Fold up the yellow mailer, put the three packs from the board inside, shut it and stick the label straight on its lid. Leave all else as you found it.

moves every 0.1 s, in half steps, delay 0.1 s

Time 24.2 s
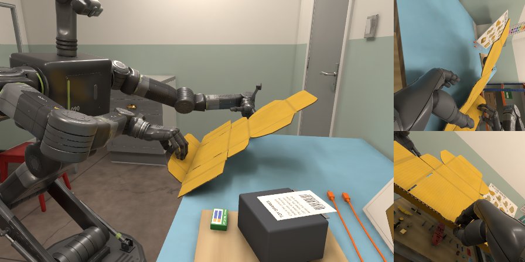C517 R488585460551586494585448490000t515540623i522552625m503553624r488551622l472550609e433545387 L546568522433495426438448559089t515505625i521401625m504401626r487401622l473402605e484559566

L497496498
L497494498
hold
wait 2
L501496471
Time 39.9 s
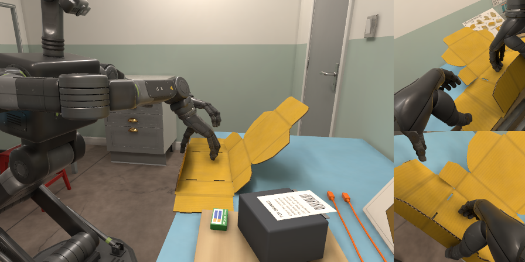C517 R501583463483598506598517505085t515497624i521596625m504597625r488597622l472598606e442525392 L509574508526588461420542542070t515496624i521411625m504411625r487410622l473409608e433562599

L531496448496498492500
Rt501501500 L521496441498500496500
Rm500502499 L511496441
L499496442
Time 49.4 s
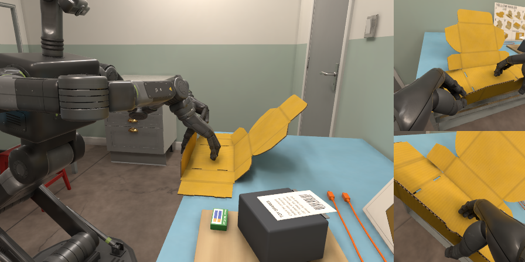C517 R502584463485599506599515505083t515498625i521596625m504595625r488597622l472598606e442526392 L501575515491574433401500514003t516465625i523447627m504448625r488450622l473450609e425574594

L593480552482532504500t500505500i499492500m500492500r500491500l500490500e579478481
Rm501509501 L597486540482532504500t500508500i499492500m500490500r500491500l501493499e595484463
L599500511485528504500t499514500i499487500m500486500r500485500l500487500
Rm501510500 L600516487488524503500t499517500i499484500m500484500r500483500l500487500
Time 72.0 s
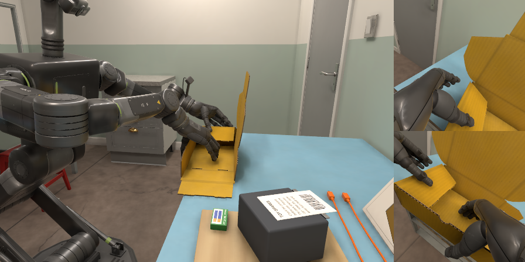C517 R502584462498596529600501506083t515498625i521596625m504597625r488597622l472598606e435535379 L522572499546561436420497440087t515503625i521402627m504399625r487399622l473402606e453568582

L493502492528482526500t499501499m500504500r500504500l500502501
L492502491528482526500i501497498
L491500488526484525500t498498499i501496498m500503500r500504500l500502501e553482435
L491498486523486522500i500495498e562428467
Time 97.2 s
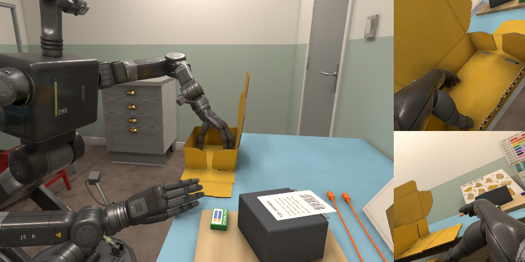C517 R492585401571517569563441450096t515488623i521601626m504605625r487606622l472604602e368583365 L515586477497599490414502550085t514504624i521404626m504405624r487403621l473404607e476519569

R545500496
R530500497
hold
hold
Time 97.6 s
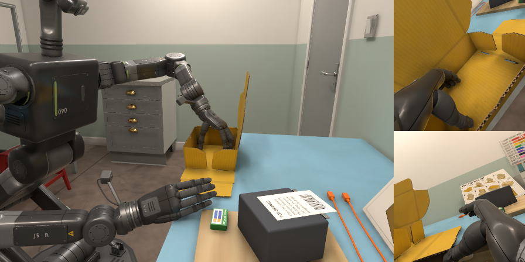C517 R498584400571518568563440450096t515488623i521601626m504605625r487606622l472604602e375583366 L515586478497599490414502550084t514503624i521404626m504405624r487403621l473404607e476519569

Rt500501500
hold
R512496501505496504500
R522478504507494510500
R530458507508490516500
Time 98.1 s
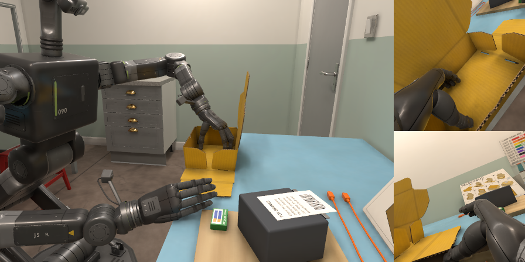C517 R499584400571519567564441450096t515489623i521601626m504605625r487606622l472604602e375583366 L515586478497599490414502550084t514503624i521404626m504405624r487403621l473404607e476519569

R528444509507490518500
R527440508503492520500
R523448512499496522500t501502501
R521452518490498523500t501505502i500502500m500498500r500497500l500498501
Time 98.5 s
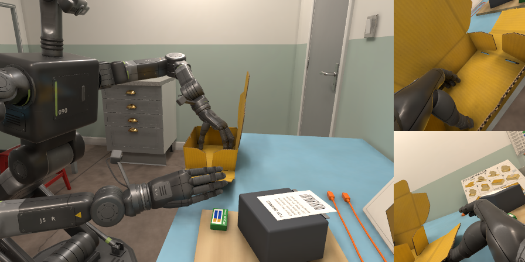C517 R504575402565524572573452451096t514488623i521601626m504605625r487606622l472604602e381576361 L515586477497599490414502550085t514504624i521404626m504405624r487403621l473404607e476519569

R517460530479500524500
R515464536469502525500t501506502i500498500m500495500r500496500l500498501
R516470539465504524500t501510502m500498500r500497500l500498501e546488505
R517470538466504522500t501519503i500493502m500496501r500496500l501496502
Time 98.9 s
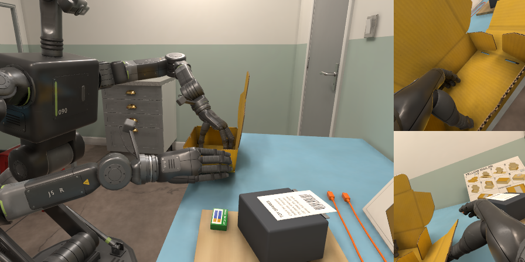C517 R508567407559543568580459457095t514492624i521601626m504602625r487602622l472602604e387573360 L515586477497599490414502550085t514504624i521404626m504405624r487403621l473404607e476519569

R517470538468506523500t502532501i500486503m500492501r500496500
R516472539469510525500t502529499i500486502
R511476538472518524500t503528496i499485501m500492500r500497500l500498501
R508478536476524525500t501487498i500500497m500489499r500487500l500490503
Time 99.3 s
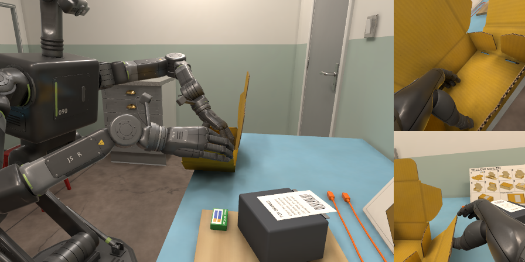C517 R510562414553566554585463462054t514522626i521587628m504594626r487598622l473598606e399569362 L515586477497599490414502550085t514504624i521404626m504405624r487403621l473404607e476519569

R508480536478526523500t501471498i501508497m500497499r500493500l500495502
R509480534478528523500t500469498i501506497m500499499r500495500l500495502
R509482534478528523500t501478497i500503499m500503500r500501500l500500501
R508484533476528525500t501487498
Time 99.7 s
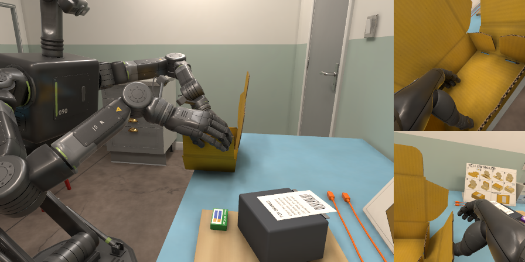C517 R512558420549581533583470453069t514505624i521589625m504588625r487589622l472591608e414564369 L515586477497599490414502550085t514504624i521404626m504405624r487403621l473404607e476519569

R508488533478526526500l500501500
R507492535479526524500t502498499
R505496534479528524500t502502500
R504496535481528526500t502505500e559442564
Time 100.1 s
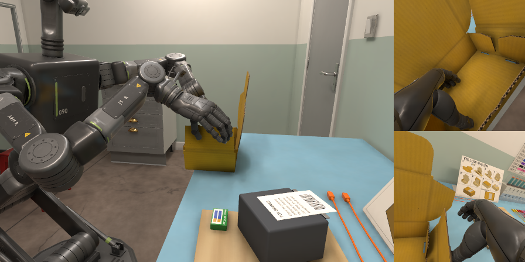C517 R513556425540590515579475444081t514493622i521589625m504589625r487589622l472591609e429556380 L515586477497599490414502550085t514504624i521404626m504405624r487403621l473404607e476519569

R505494534481528526500t502507501e556422559
R507496535482528524500e550416560
R507500538485532524500t501503500e546420569
R505508541492534521500t500501500e536426572
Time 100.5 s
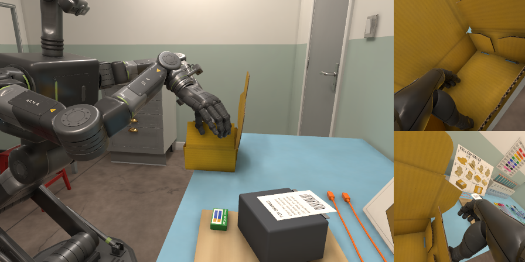C517 R513555432523597494569479431074t516500623i521589625m504589625r487589622l472592608e441542392 L515586478497599490414502550085t514504624i521404626m504405624r487403621l473404607e476519569

R501516538498534519500t500501500e528428566
R499526534506536515500e518440556
R497536530512536511500e513462550
R498544526514536508500t504498501e509484544
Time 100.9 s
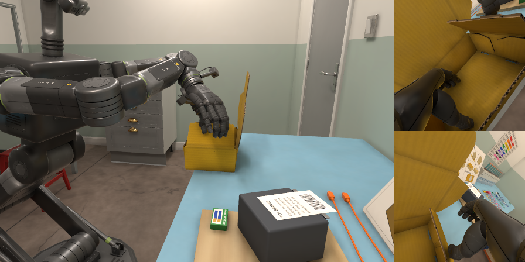C517 R513558438508599488553485417069t513505622i521589625m504589625r487589622l472592608e446529405 L515586478497599490414502550085t514504624i521404626m504405624r487403621l473404607e476519569

R496552519512532507500t505498501e507500535
R497558510512526507500e503510522
R498560503512520504500e501512508
R498548499510512503500t502499500e500510500
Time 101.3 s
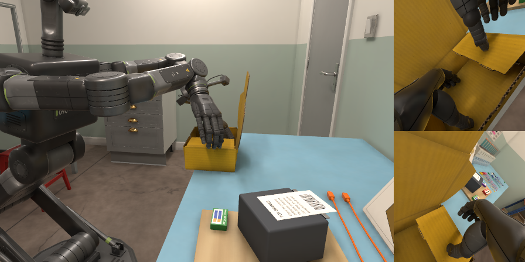C517 R512568443501600495534495406070t516505623i521589625m504589625r487589622l472592608e448527412 L515586478497599490414502550085t515504624i521404626m504405624r487403621l473404607e476519569

R498528496t501500500
Rt501501500
Rt500502500
hold
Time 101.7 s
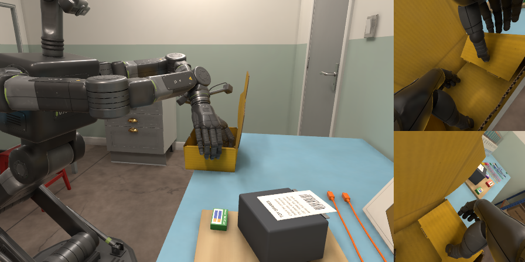C517 R511574443500600500529500404070t517504623i521589625m504589625r487589622l472592608e448528412 L515586478497599490414502550085t515504624i521404626m504405624r487403621l473404607e476519569

R501502498500502500500t498506501i500497500m500497500r500498500l500496501
R502510501500506500500t498507501i500494500m500495500r500496500l500494501
R500518503500510500500t498510501i500492500m500493500r500493500l500492500e502500514
R501522498t499512500i500489500m500489500r500489500l500490500e501498508
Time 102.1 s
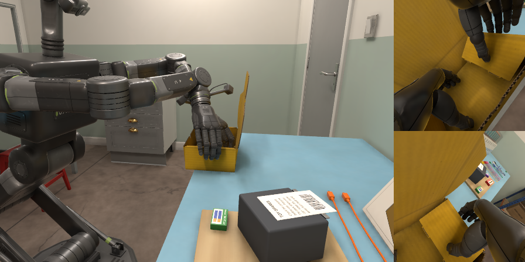C517 R511575443500600501527501404065t516507624i521586625m504587625r487587622l472587609e448529412 L515586478497599490414502550085t515504624i521404626m504405624r487403621l473404607e476519569

R505520494t500503500i500499500m500500499r500495500l500497500e500496503
R505518486t501504500i500501500m500503500
R506514482t501508500i500497500m500499500r500499500l500501500
R506512479r500495500l500495500
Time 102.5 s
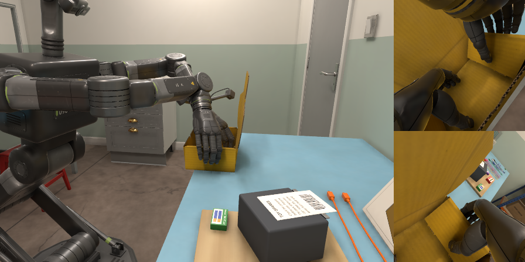C517 R512579442500600501524501403055t514512624i521581625m504583625r487580622l472581609e448528413 L515586478497599490414502550085t515504624i521404626m504405624r487403621l473404607e476519569

R506508482
R505504486t501508499i500497500m500497500r500495500l500495500
R503498492t501508499i500497500m500497500r500496500l500497500
R501496496t501509499i500497500m500497500l500497500
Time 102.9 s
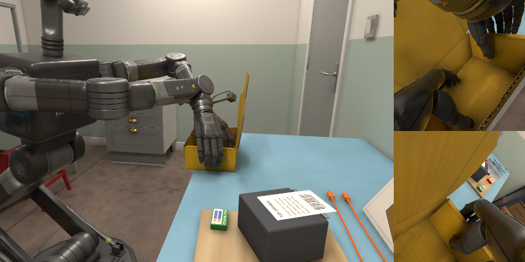C517 R513580440500600501525501403044t515517624i521575625m504577625r487574622l472575609e448529412 L515586478497599490414502550085t515504624i521404626m504405624r487403621l473404607e476519569

R500494497t501510499i500496500m500497500r500497500l500497500
R500494497t501511498i500495499m500496499r500497500l500497500
R501494496t500512498i500495499m500496499r500497500l500497500
R501494496t500512498i500495499m500496500r500497500l500497500
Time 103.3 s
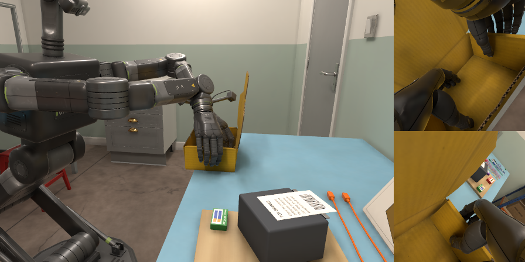C517 R513580440500600500524500403035t516522624i521570625m504574625r487570622l472572609e448529411 L515586478497599490414502550085t515504624i521404626m504405624r487403621l473404607e476519569

R501492496t500513498i500496500m500497500
Rt500514497i500496500m500496500r500497500l500497500
R501494496t500515496i500495499m500496499r500497500l501497500
Rt500516496i500495499m500495500r500497500l501497500
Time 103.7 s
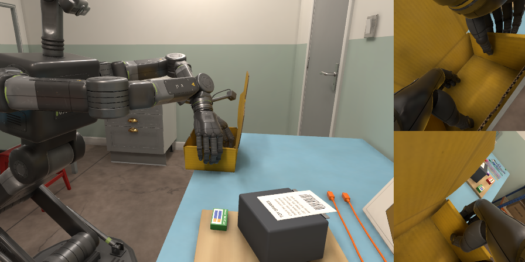C517 R513579440500600501525501403025t516527624i521564624m504568624r487566622l472568609e448529411 L515586478497599490414502550085t515504624i521404626m504405624r487403621l473404607e476519569

Rt500517496i500495499m500496500r500497500l500497500
Rt500518495i500495499
Rt501520494i500493498m500497499r500497500l500497500
Rt501521494i500491498m500496499l500497500
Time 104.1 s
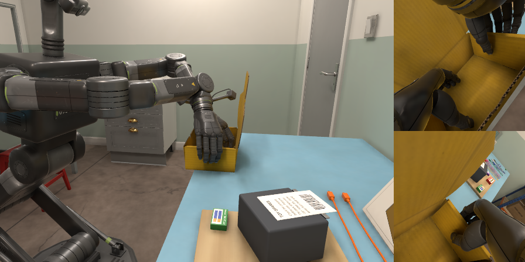C517 R513579441500600501525501403019t516529624i521562624m504564624r487563622l472565609e448529412 L515586478497599490414502550085t515504624i521404626m504405624r487403621l473404607e476519569

Rt501522493i500491497r500498500
Rt501523492i500490497m500497499r500498500l500498500
Rt501524491i499489496
Rt501525491
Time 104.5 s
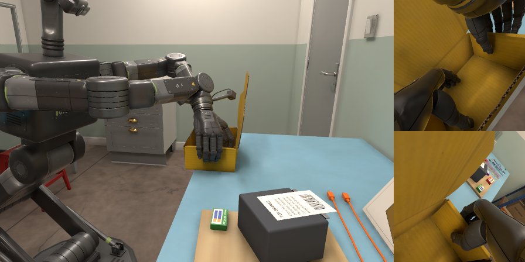C517 R513579441500600501525501403016t517530624i521562625m504560623r487560622l472562609e448529412 L515586478497599490414502550085t515504624i521404626m504405624r487403621l473404607e476519569

Rt501526490i499488496m500499500
Rt501527490i500486496m500498500r500499500l500499500
R502496491t502529489i500485495m500497500
R502492491t502530488i500484494m500497499r500498500l500498500
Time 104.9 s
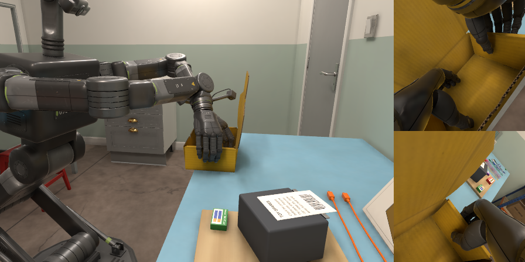C517 R513579441500600501525501403014t516531624i520561625m504558623r487559622l472561609e448529412 L515586478497599490414502550085t515504624i521404626m504405624r487403621l473404607e476519569

R500492493t502531487i499483494m500497499r500498500
R500490493t502531487i499481493m500497499r500498500l500498500
Ri499481493m500496499r500498500
Rt502527487i499479491l500498500
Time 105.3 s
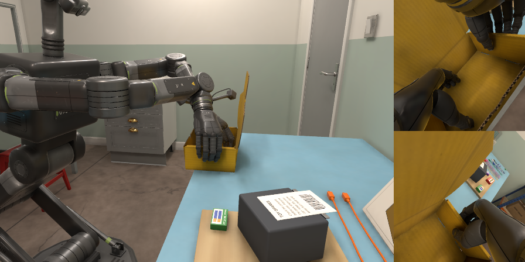C517 R513578440500600501524501403004t517538622i521560625m504555622r487557622l472559609e448529411 L515586478497599490414502550085t515505624i521404626m504406624r487403621l473404607e476519569

Rt502528487i499478491m501496499r500498500
Rt502530485i500478490m501496498l500498500
Rt502532484i500477490m500495498r500498500
Rt501533483
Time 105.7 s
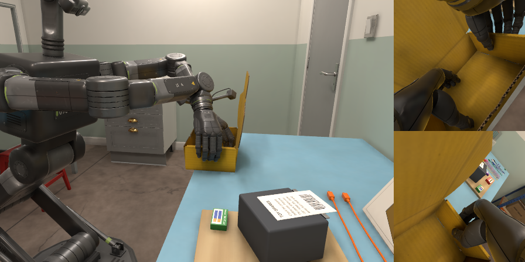C517 R512578440500600501524501403004t518538623i521559625m505554622r487555622l472557609e448528411 L515586478497599490414502550085t515505624i521404626m504406624r487403621l473404607e476519569

hold
Rt501528486i504480491m501497498
Rt500525488i504482492m501497499
R501496496t499523490i504483493m501498499
R501504496t499522491
R501510496t497521492i500486495
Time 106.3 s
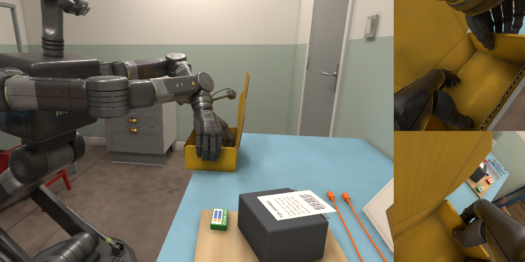C517 R512578440500600500525501403003t518538623i519558625m504554623r487553622l472556609e448528411 L515586478497599490414502550085t515505624i521404626m504406624r487403621l473404607e476519569

R501516496500500500500m500499500
R501522496t496520492i500486494
R501528496
R502534497t500521492i500488496
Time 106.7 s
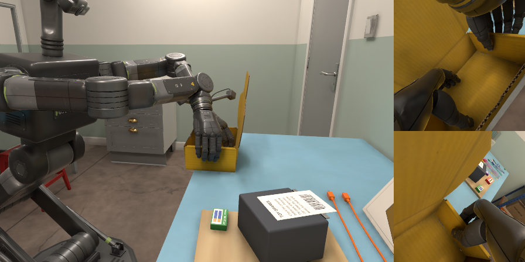C517 R512578440501600500524500403004t518537624i520558625m505554623r487553622l472556609e448529411 L515586478497599490414502550084t515503624i521404626m504404624r487403621l473404607e476519569

R502536497
R502530497t499520492
hold
hold
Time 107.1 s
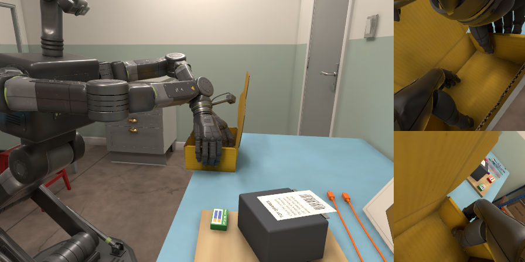C517 R512582440501600500524500403003t519538623i521559625m505554623r487553622l472556609e448531412 L515586478497599490414502550084t515503624i521404626m504404624r487403621l473404607e476519569

L493494502
L493458502e492474507
R505506496 L496424499t500499500e488458509
R506494495500502500500 L497402498t500501500
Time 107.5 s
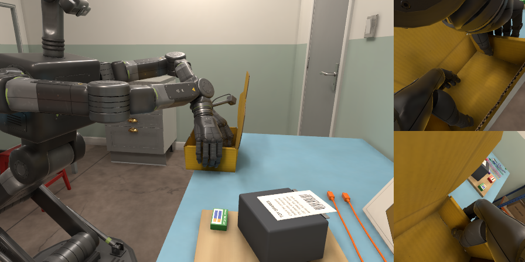C517 R513583440500600500524500403003t519538623i521559625m505554623r487553622l472556609e448531412 L514583478495599491414500550083t515502625i521404626m504403626r487403621l473404607e475517569

R516492479 L496402499
R524494461501504498500t498514495i499488496 L495408506t500499500i500501500m500501500r500501500l499500500
R531494445501506498500t498511496i499490496m500498499 L492428531498492496500t500495500i499502500
R532496444500508500500r500498499 L487450560495484494500t500499500i500501500r500503500l500501501
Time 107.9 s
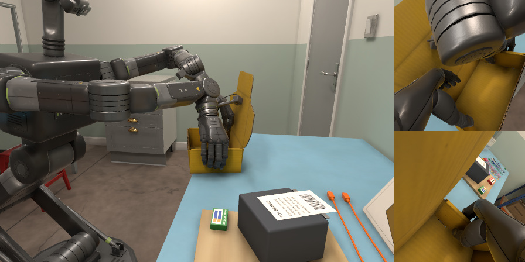C517 R517582435500600500522500402004t517538624i521558626m504556624r487554622l472556609e448530412 L514563479495599491413500550082t515501625i521405626m504404626r487404621l472405607e473509571

R533496445498508499500t500512496i500492497 L485462581494480491500t500497500i500502500m500501499
R535498446498506499500 L486462586494478491500t500486501i500507501m500505500r500504500l500502501e443510573
R535500443500506500500t501514495i500492497m500497499 L486462582496478492500t500498500i500503500m500504500e444510565
R535502443501506498500 L487464578495478494500t500494500i500503500r500503500l500503501e445514557
